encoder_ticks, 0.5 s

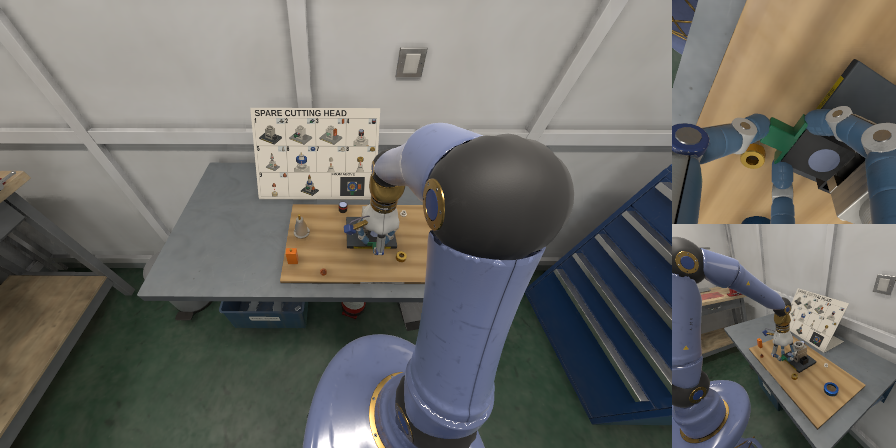R joints -17 11 -16 118 4 51 2, 435 18 83, 0 0 -100, 100 -5 0, 34, tips 0 -20 145, 23 13 146, -25 13 146. Torso joints 505. Base. Camera 18 147 647, 66 -3 -75, -5 -100 0
1853,2177,1866,3389,2093,2629,2073,34,0,-20,145,23,13,146,-25,13,146,505,0,0,2048

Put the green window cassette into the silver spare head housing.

1842,2190,1867,3374,2077,2617,2099,19,0,3,132,-11,-4,125,8,-5,125,505,0,0,2048
